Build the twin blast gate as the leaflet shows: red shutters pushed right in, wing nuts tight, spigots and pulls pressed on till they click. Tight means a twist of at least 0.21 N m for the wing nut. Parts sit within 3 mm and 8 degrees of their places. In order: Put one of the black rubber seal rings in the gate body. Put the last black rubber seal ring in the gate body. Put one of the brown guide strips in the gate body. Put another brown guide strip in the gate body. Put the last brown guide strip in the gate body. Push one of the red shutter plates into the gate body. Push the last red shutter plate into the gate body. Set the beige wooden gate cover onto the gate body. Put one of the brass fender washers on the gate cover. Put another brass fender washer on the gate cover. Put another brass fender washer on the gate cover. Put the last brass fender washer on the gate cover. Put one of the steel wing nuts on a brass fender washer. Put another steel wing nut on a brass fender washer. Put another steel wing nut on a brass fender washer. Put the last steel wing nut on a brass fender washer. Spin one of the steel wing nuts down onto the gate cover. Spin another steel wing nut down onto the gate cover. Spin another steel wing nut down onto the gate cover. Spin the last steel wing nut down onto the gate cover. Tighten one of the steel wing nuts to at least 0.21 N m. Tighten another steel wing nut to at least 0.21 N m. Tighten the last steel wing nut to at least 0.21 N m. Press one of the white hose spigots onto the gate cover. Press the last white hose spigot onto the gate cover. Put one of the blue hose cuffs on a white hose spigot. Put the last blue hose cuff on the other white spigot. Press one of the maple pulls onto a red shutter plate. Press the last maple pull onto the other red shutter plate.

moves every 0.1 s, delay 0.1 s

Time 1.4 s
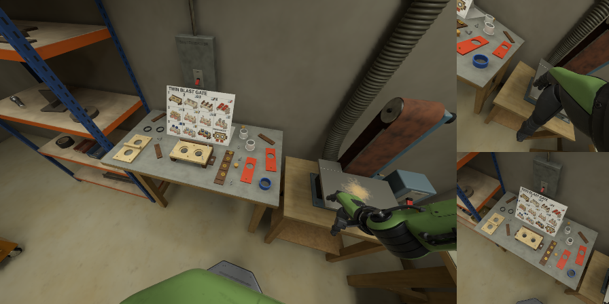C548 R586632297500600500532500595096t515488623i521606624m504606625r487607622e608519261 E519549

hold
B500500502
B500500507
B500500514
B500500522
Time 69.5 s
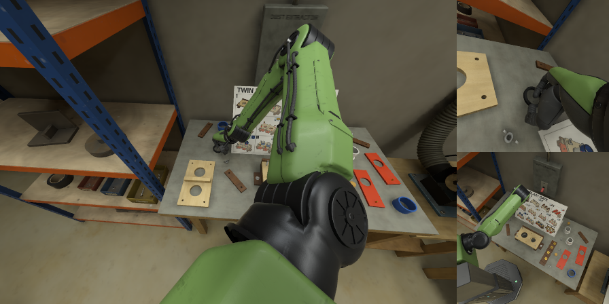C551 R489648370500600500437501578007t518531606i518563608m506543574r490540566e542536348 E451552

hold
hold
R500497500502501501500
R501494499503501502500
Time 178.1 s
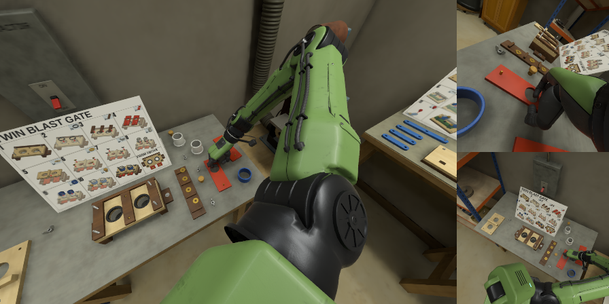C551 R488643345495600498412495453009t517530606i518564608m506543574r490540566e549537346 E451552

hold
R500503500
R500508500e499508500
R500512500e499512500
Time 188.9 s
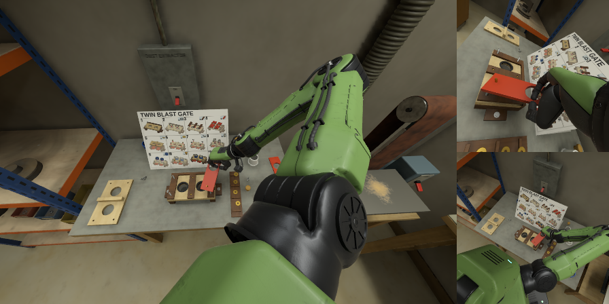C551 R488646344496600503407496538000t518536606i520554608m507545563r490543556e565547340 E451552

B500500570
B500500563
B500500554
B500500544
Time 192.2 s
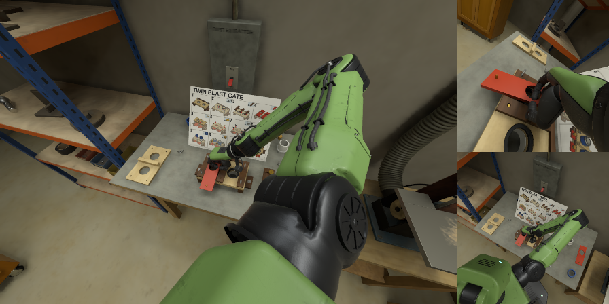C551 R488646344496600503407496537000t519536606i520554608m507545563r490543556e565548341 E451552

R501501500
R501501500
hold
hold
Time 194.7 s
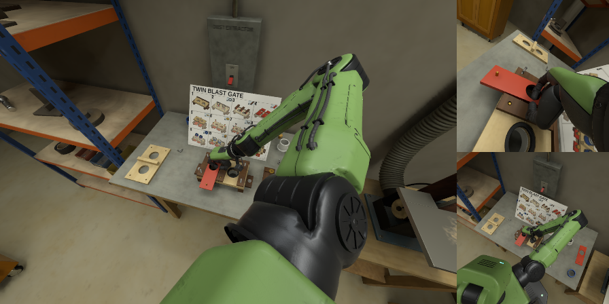C551 R488647344496600501407496537000t519534606i520555608m507545563r490543556e564547341 E451552

Rt500494500i499509499m500499503r500499502
Rt499497500i498507500m500500506r500499505
Rm500498507r500499505
Rm500500506r500499505
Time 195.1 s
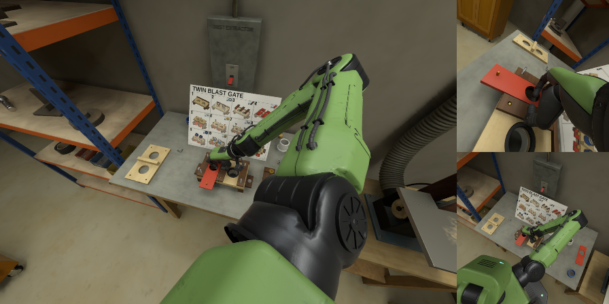C551 R488646344496600501407496537009t519529606i519563607m507544566r490543558e564547341 E451552

Ri499500500m500500505r500499505
Rr500498504
Rm500500502r500499503
hold
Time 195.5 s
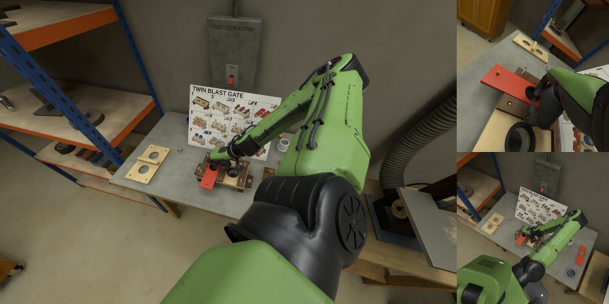C551 R488646344496600501407496537009t518530606i518564608m507544573r490540565e564547341 E451552

hold
R500498500m500500501
R500491500e500492500
R500482500e500483500
R500476499e500477500
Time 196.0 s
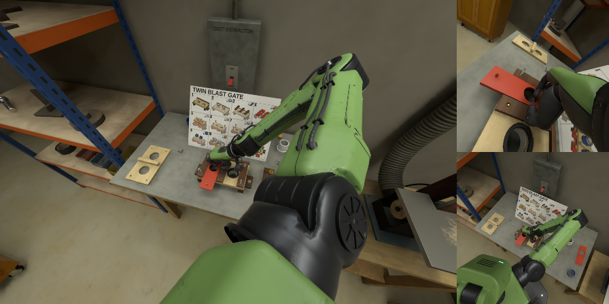C551 R488646344496600501407496538008t518530606i518564608m507543574r490541566e564548341 E451552

R500474499e499476500
R500475500e500477500
R501479501e501480499
R501488500e502488499
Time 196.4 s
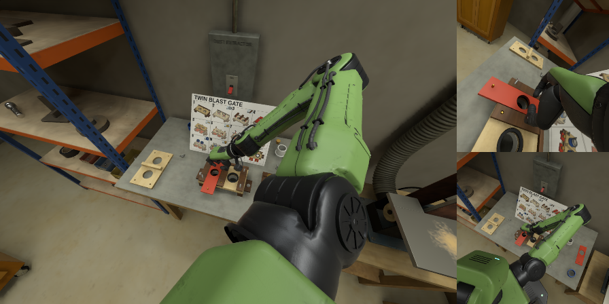C551 R488646344496600502407496537008t518530606i518564608m507543574r490541566e564548341 E451552

hold
hold
hold
hold
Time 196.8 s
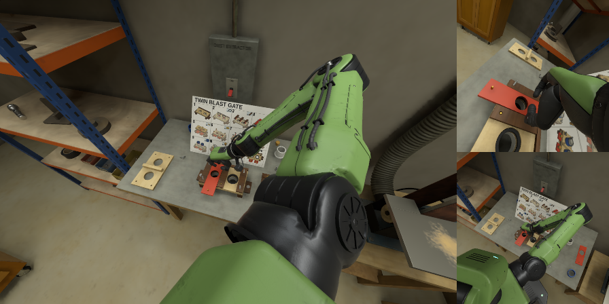C551 R488646344496600501407496538008t518530606i518564608m507543574r490541566e565547341 E451552

hold
R500499500 B500500498
B500500490
B500500478
R501500500 B500500465
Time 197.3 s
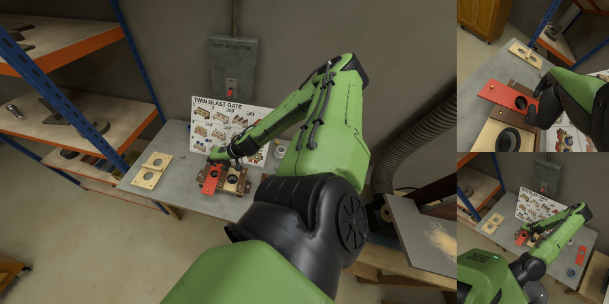C551 R488646344496600501407496538008t518530606i518564608m507543574r490541566e565547341 E451552

B500500454
B500500444
B500500437
B500500431
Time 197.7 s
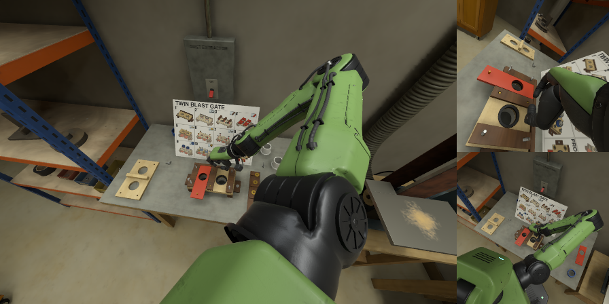C551 R488646344496600501407496538008t518530606i518564608m507543574r490541566e564547341 E451552

B500500425
R501500500 B500500422
B500500421
R500500499500501500500 B500500421
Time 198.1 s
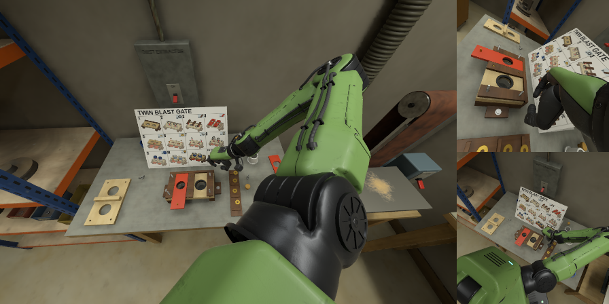C551 R488647344496600501407496538008t518530606i518564608m507543574r490541566e568547339 E451552

R500499499 B500500423
R500499499500500500500 B500500427
B500500433
R499500500 B500500441
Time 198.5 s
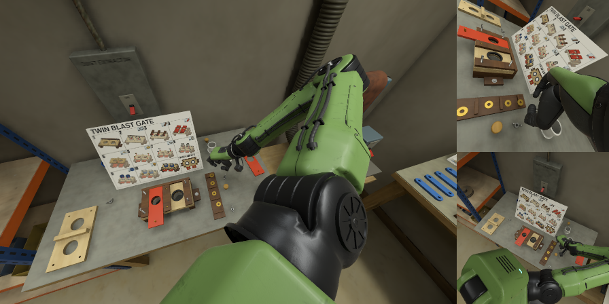C551 R488647344496600501408496538008t518530606i518564608m507543574r490541566e565548340 E451552

B500500450
B500500460
B500500471
B500500483
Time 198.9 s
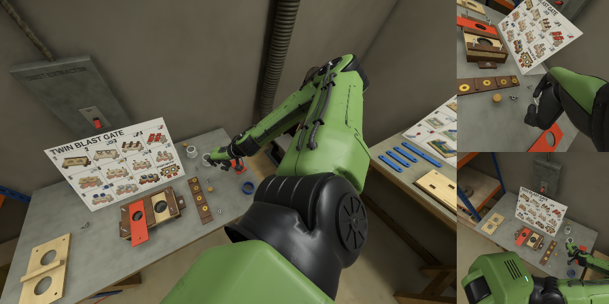C551 R488647344496600501408496538008t518530606i518564608m507543574r490541566e565548341 E451552

hold
hold
hold
hold
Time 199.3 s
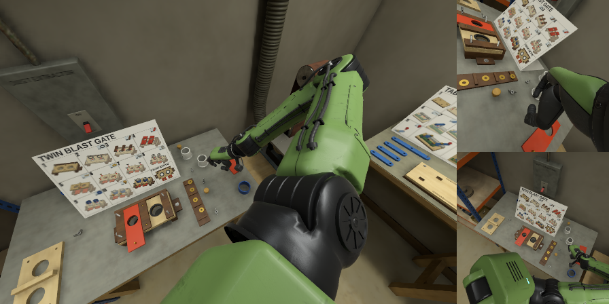C551 R488647344496600501408496538008t518530606i518564608m507543574r490541566e565548341 E451552

hold
R500501503500498500500
R501502506500495500500
R501503510500493499500
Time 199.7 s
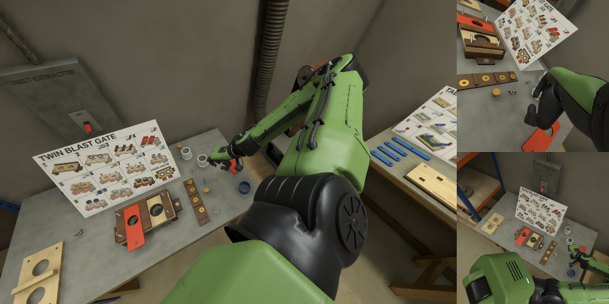C551 R488647345496600501407496537008t518530606i518564608m507543574r490541566e564547341 E451552

R501503513500491499500
R502502516501488499500
R504502517501487499500
R504500518500487499500
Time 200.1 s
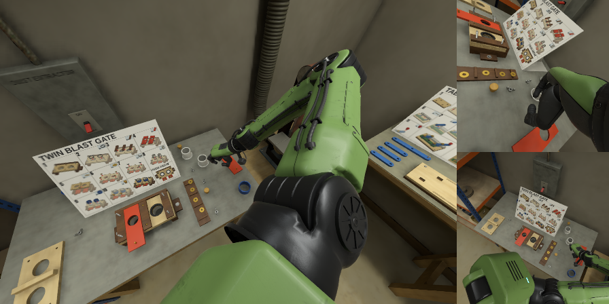C551 R489648350497600501403497524008t518530606i518564608m507543574r490541566e562545342 E451552

R505498519500487500500
R504496519500487500500
R505494518500487500500
R505493518500487499500
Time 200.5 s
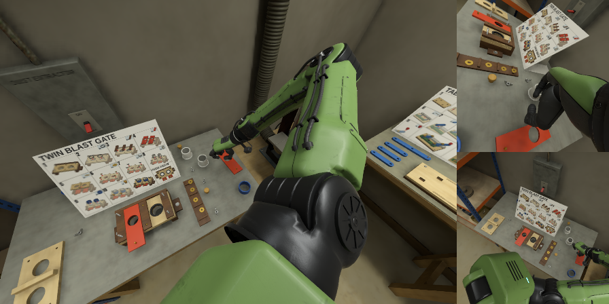C551 R491647358497600501400497504008t518530606i518564608m507543574r490541566e559543343 E451552

R506491518500487500500
R506489518500487500500
R506488518500487500500
R506486517500487500500
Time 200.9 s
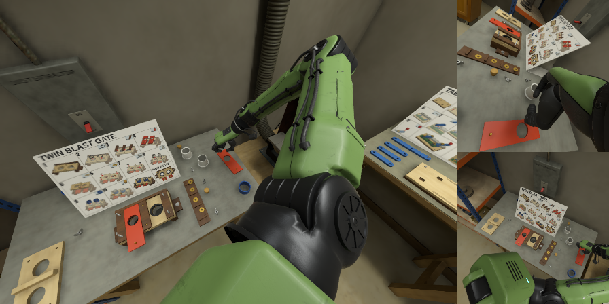C551 R493644364497600500401497487008t518530606i518564608m507543574r490541566e555540345 E451552

R506484515500488500500
R507483515500488500500
R509482515500487500500
R508481514499487501500
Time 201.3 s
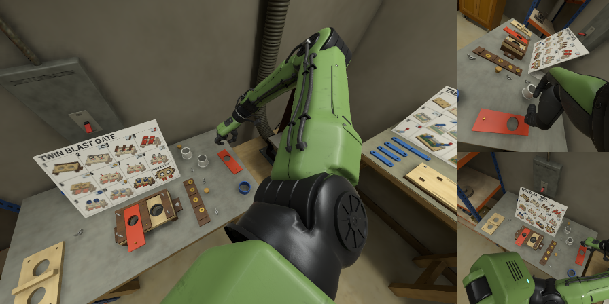C551 R496637372497600500406497467008t518530606i518564608m507543574r490541566e550537346 E451552

R507480513499488501500
R506480512499489500500
R506481510499490500500
R504485506499492500500
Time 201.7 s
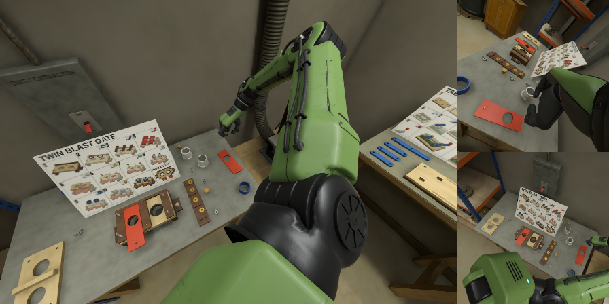C551 R499629378496600498413496450008t518530606i518564608m507543574r490541566e546534346 E451552

R502489504499494500500
R501494502
hold
hold
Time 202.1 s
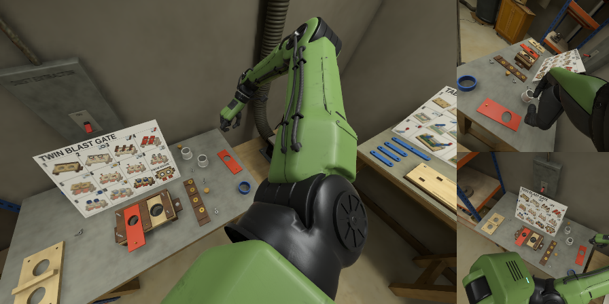C551 R500624380496600497418495443008t518530606i518564608m507543574r490541566e544533347 E451552

hold
R500503500e501504500
R500508500e501509500
R500513500e501514500
R499518500e500518500
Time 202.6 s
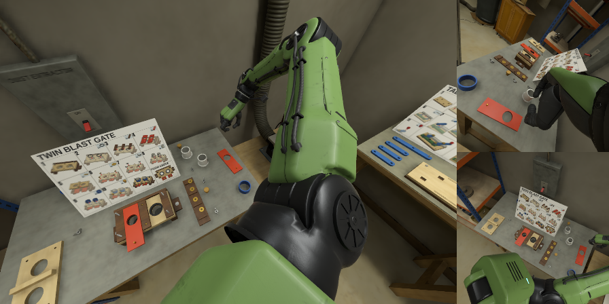C551 R501624380496600497418495443008t518530606i518564608m507543574r490541566e544533347 E451552

R499523500e500522500
R499527500e500524500
R500528500e500524500
R500525500500499501500e501523500
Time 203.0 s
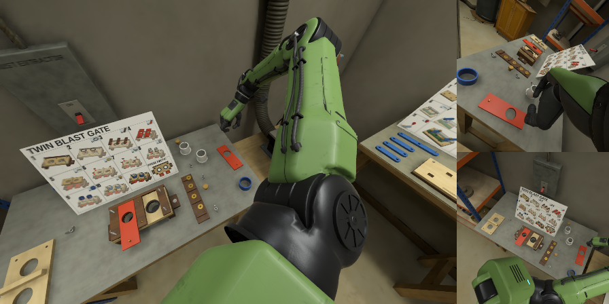C551 R501625380496600497418496443008t518530606i518564608m507543574r490541566e544532347 E451552

R499523501e501522500
R499523501e500522500
R499523500e500522500
R499524500e500523500
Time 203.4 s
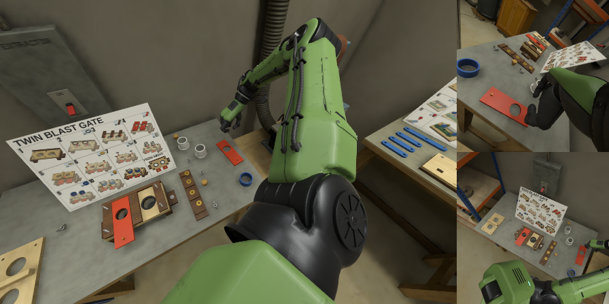C551 R501625380496600498419495442008t518530606i518564608m507543574r490541566e544532347 E451552

R500523501e500522500
R500524501e500523500
R499523501e500522500
R499522500e500522500
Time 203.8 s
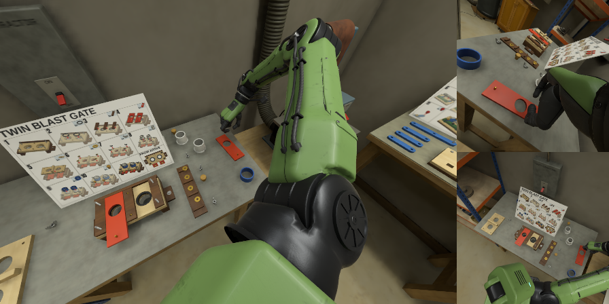C551 R501625380496600498419495442008t518530606i518564608m507543574r490541566e544532347 E451552

R499523501e500522500
R500523501e500523500
R500523500e500522500
R499521500e500522500
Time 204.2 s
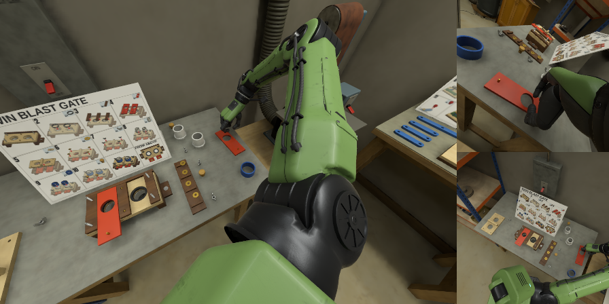C551 R501625380496600498419495442008t518530606i518564608m507543574r490541566e544532347 E451552

R499517500e500521500
R499512501e500515500
hold
hold
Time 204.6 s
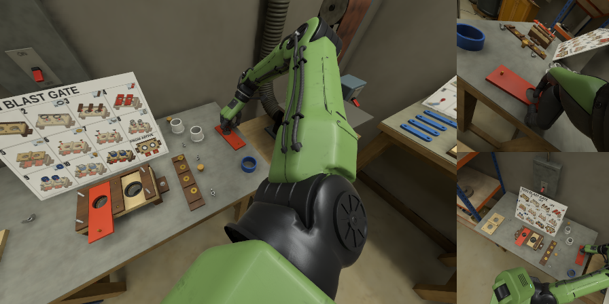C551 R500623380495600497419495442008t518530606i518564608m507543574r490541566e544533347 E451552

hold
hold
hold
hold
R500503499
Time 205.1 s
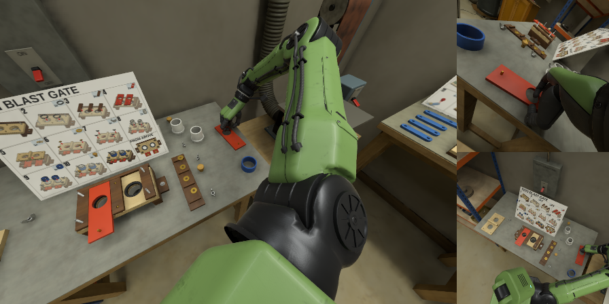C551 R500623380495600497419495442008t518530606i518564608m507543574r490541566e544533347 E451552

R500508499e500508500
R500512500e500513500
R500509501e500510500
hold
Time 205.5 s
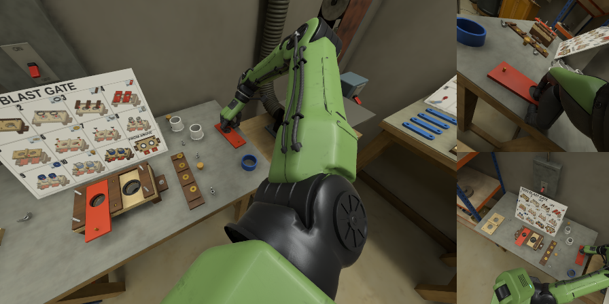C551 R500623380495600497419495442008t518530606i518564608m507543574r490541566e544533347 E451552

hold
Rt499503501i500496500
Rt500504501i501495500
hold
Rt500503500i500495500
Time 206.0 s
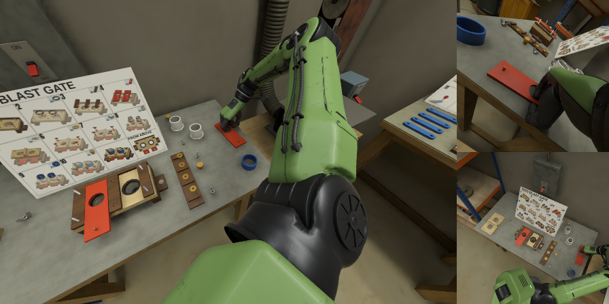C551 R500623380495600497419495442005t517532606i518561608m507543574r490541566e544533347 E451552

Rt500502500i500495500
R500501499t500502500i500495500
Rt500502500i500498500
Rt500500499i500499499
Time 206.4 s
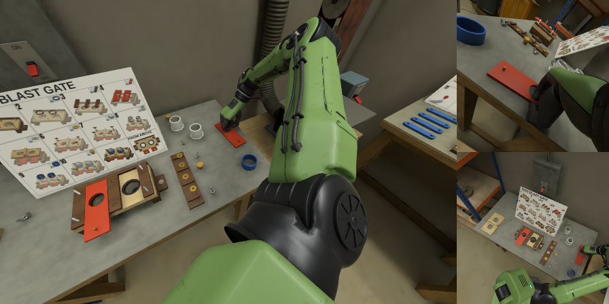C551 R500623380495600497419495442000t517535606i519555608m507543574r490541566e544533347 E451552

Rt501504497i501496497m500500497r500500498
Rt501507496i502492495r500500497
Rm500500497
Rt501508497i502491496m500500497r500500497
Rm500500497r500500497
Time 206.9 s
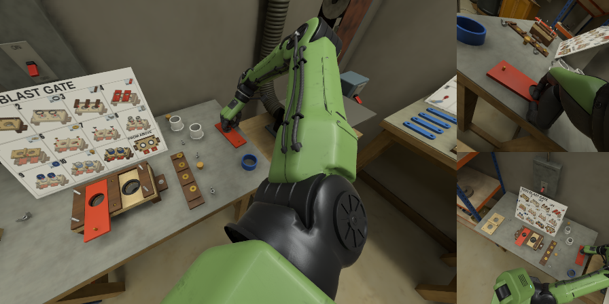C551 R500623380495600497419495442000t518536605i520555607m507543572r490541563e544533347 E451552

Rm500500497
Rt501509496m500500497r500500497
hold
Ri498492495m500500497r500501497
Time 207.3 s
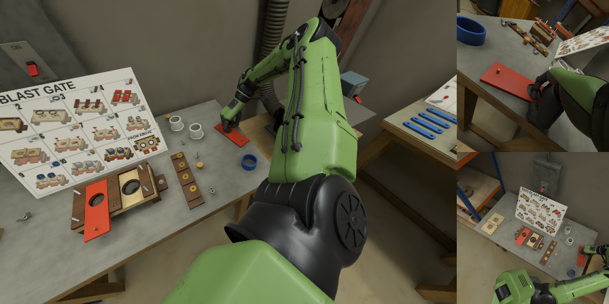C551 R500623380495600497419495442000t518536606i522554608m507543568r490541560e544533347 E451552

hold
Rm500500497r500501498
hold
hold
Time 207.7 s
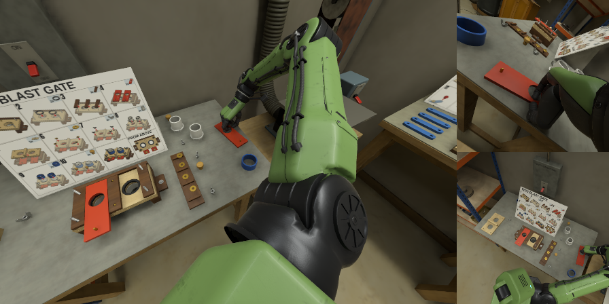C551 R500623380495600497419494442000t517536606i519554608m507544565r490542557e544533347 E451552

R500498500m500501499r500501499
R500492500e500491500
R500483500e500482500
R500476499e500477500
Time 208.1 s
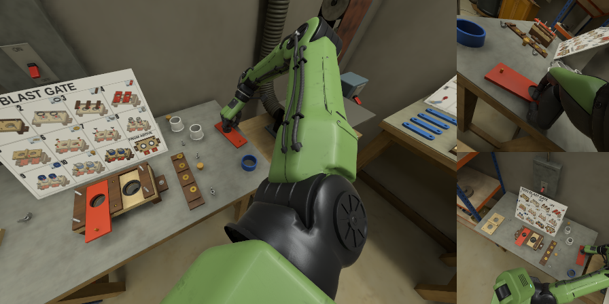C551 R500623380495600497419494442000t517536606i519554608m507544563r490543556e544534346 E451552

R500476499e500477500
R500479499e500479500
R500486499e500485500
Re500495500
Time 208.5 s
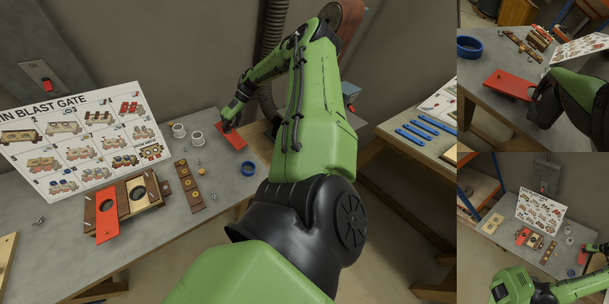C551 R500623380495600497419495442000t517536606i519554608m507544563r490543556e544533347 E451552

hold
hold
hold
hold
R500498500
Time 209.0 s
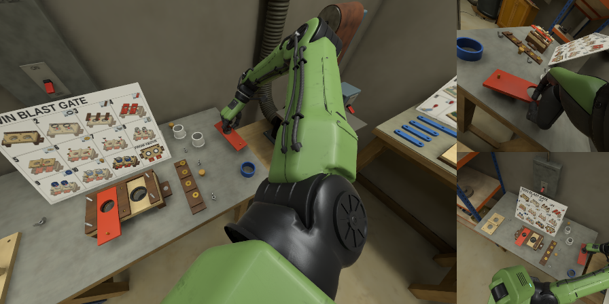C551 R500624380495600497419495442000t517536606i519554608m507544563r490543556e544533347 E451552

R500495500e500496500
R500490500e500490500
R500484499e500484500
R500478499e500479500
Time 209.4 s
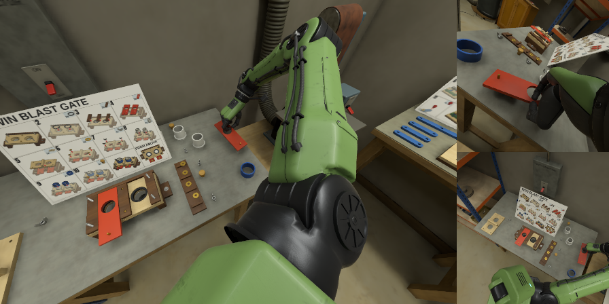C551 R500623380495600497419495442000t517536606i519554608m507544563r490543556e544533347 E451552

R500474499e500477500
R500470499e500476500
R500472499e500476500
R500475499e500477500
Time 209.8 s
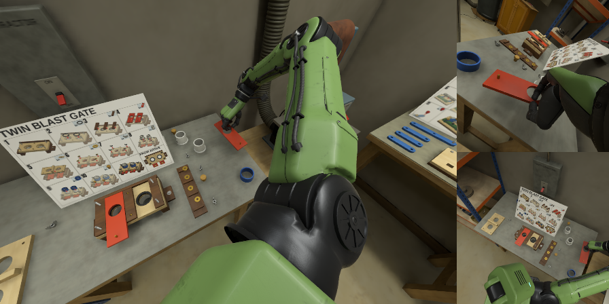C551 R500622380495600497419494442000t517536606i519554608m507544563r490543556e544533347 E451552

R500476499e500478500
R501476499e500478500
R501477499e500478500
R501477498e500478500
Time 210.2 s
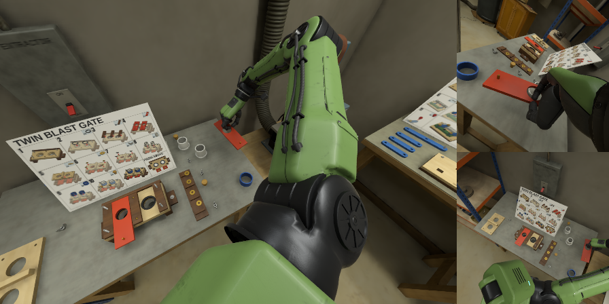C551 R500622380495600496419494442000t517536606i519554608m507544563r490543556e544533347 E451552

R500477498e500478500
R500476499e500477500
R500475499e500477500
R500475499e500477500
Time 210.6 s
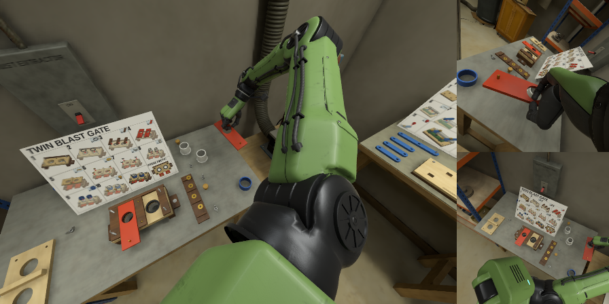C551 R500622380495600497419494442000t517536606i519554608m507544563r490543556e544533347 E451552

R500476499e500478500
R501478499e500478500
R501482499e500479500
R500487499e500484500
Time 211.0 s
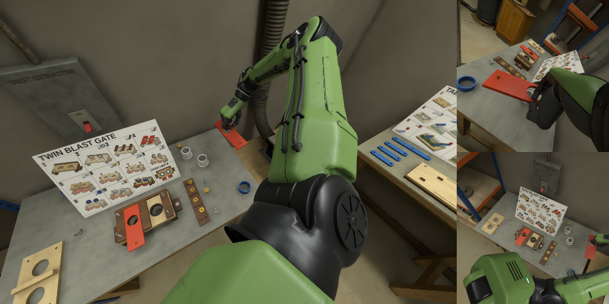C551 R500622380495600497419494442000t517536606i519554608m507544563r490543556e544532347 E451552

R500493499e500492500
hold
hold
hold
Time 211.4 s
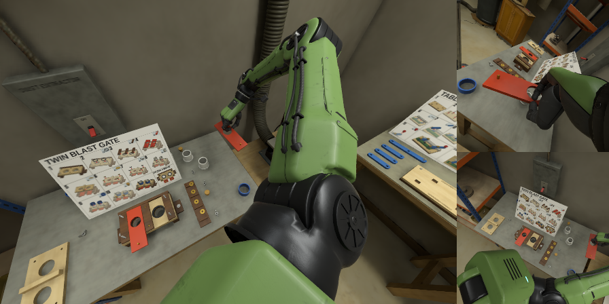C551 R501624380495600497419495442000t517536606i519554608m507544563r490543556e544533347 E451552

hold
R499499499
R498503497500502500500
R497508494500504500500
R495514491500506500500
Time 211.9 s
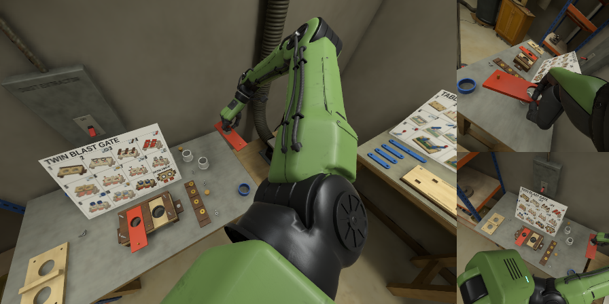C551 R500624380495600497418495443000t517536606i519554608m507544563r490543556e544533347 E451552

R494517488500507500500
R494519486500508500500t503508496m500501500
R493520485501509500500
R493520484501510500500
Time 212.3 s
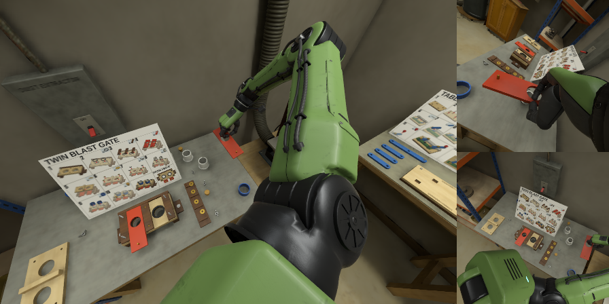C551 R498631375495600498413495451000t518536606i519554608m507545563r490543556e547535346 E451552

R493519483501510500500
R493517481500510500500
R493515481500510500500
R493514480500510500500
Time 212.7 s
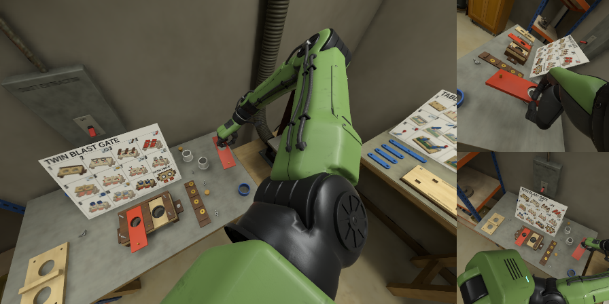C551 R495640368496600500406496465000t519536606i519554608m507545563r490543556e551538345 E451552

R493512479500510500500
R493511478500510500500
R493509477500510501500
R493507477500509501500
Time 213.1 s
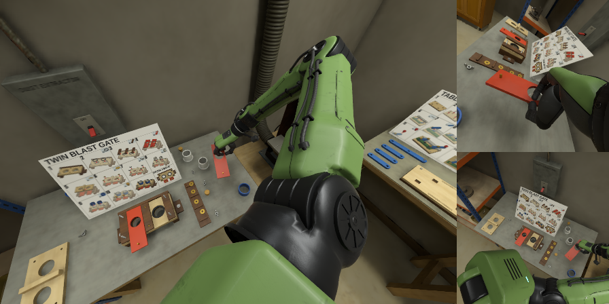C551 R492645359496600500402496479000t519536606i519554608m507545563r490543556e555541344 E451552

R493505477500509500500
R493503477500510500500
R493501477500510500500
R493499477500510501500
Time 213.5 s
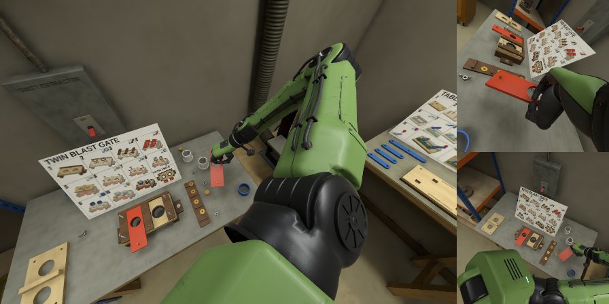C551 R490648349496600501400496494000t519536606i519554608m507545563r490543556e559544343 E451552

R495498478500510501500
R496497480499509501500
R497497482499508500500
R498497485500507500500
